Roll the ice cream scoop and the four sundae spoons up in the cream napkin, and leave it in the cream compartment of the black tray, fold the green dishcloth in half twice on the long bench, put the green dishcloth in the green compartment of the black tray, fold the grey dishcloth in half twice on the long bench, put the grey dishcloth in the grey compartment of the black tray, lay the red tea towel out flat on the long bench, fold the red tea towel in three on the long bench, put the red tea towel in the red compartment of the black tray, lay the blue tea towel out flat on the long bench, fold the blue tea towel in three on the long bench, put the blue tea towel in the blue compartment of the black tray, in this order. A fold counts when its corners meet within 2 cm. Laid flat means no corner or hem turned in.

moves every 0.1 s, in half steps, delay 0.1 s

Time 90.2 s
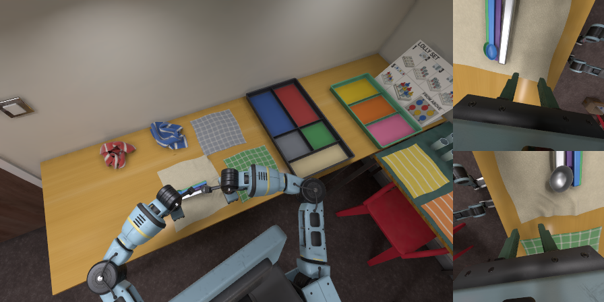C562 R511763330499600500459499591040e588712321 L457763311500600500541500409040e413719249

hold
hold
hold
R501504492507500503506 L504502491507500503506
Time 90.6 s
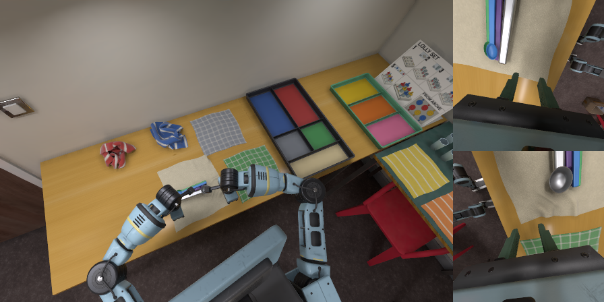C562 R511763330499600500459499591040e588712321 L457763311500600500541500409040e412719249

R500508483515500506519 L506506479515500506519
R502512473522500509500 L509512467522500511500
R502514467527500513512 L511516461527500513512
R503516465531500514500 L511520459531500514500
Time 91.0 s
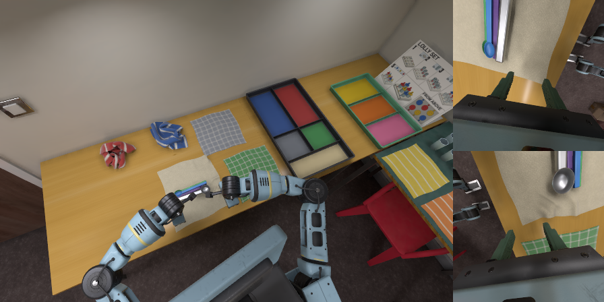C562 R511765326496599511459489591059e591712320 L458764307495599510540511409059e409719246

R503516465531500514513 L512520458533500515513
R503518465531500514500 L513520456532500512500
R503518465531500514512 L513522456532500512512
R502520467531500514500e489498500 L514522458531500514500
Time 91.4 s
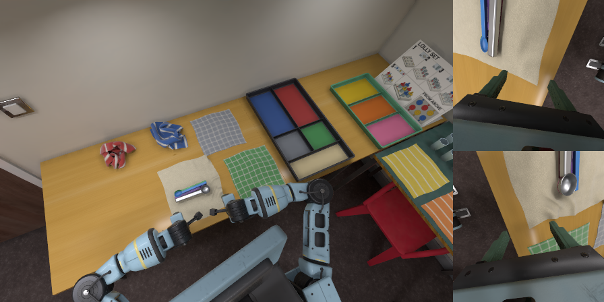C562 R512768319485593534462463585084e595712320 L461769298485593533538537415084e403719239

R503524471529500513503 L513522462528500515503
R498532489521500508500 L506530479522500511500
R491544507511500504500 L499542497513500505500e502520505
R486552525506500502500 L492550516
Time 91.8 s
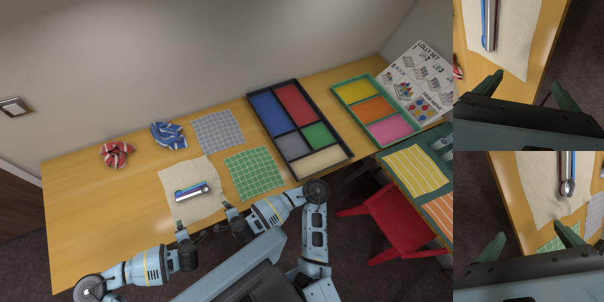C562 R512773313477582552466443575099e592713320 L463774290476582552533557425099e402722239

R484552535 L490548526
R486542531 L491540524
R491528522 L493530517
R496514511 L497516507
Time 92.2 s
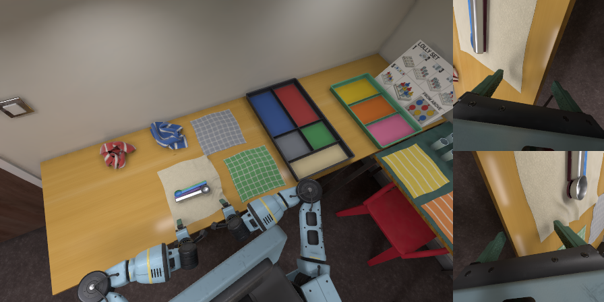C562 R509784319476581554467441574099e590720322 L461784295476581554533559426099e403728240

hold
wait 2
R500500500
R499502502 L499502502
hold
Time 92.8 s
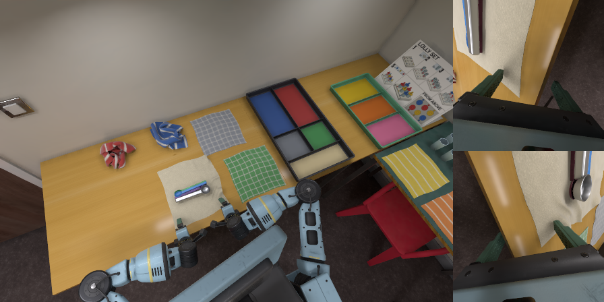C562 R509786321476581554467441574099e590722322 L461786296476581554533559426099e403729240

R499502502 L499504502
R501502498 L500502500
R502504494 L501502496
R504504489 L504502491
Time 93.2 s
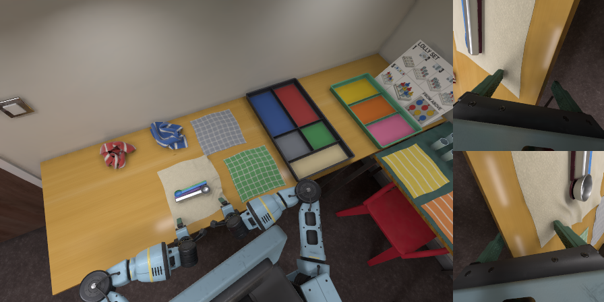C562 R508786321476581554467441574099e590722322 L461787296476581554533559426099e403730240

R507502483 L505504487
R509502482 L506504485
R509502482 L507502483
R510504480 L508502484
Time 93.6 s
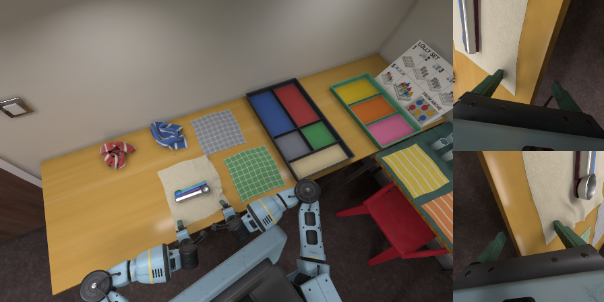C562 R510787318476581554467441574099e589723322 L462787294476581554533559426099e403730240

R508502479 L508502486
R508504479 L506504485
R507506481 L507504483
R508508484 L507506483
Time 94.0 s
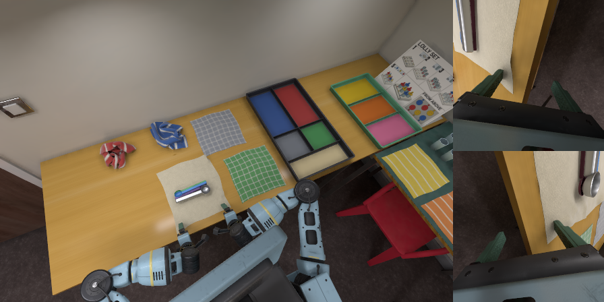C562 R512787314476580554467441574100e589723322 L463787290476581554533559426100e403731240

R508510484 L506508485
R510512480 L506510485
R510514480 L507512483
R510516480 L507512483
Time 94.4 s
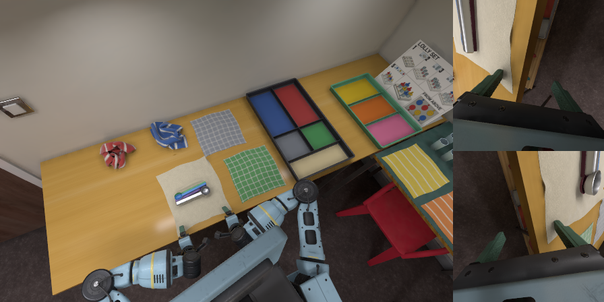C562 R513787310475580555468439573101e588724322 L465788287476580555532560427101e403732241

R511516478 L507514481
R510518480 L507514483
R508518484 L505516487
R507518488 L504516491
